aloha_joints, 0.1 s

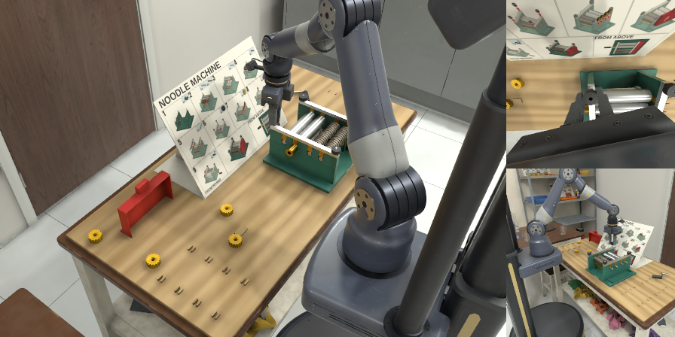R joints 35 41 83 0 56 -43, 454 -274 918, 0 0 -100, 15 -99 0, 25. Torso joints 505. Base. Camera -36 744 1791, 35 -64 -69, -87 -49 1
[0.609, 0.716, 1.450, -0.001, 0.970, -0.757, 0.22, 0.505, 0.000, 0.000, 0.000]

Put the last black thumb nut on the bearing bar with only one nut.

[0.609, 0.719, 1.452, 0.000, 0.970, -0.759, 0.01, 0.505, 0.000, 0.000, 0.000]
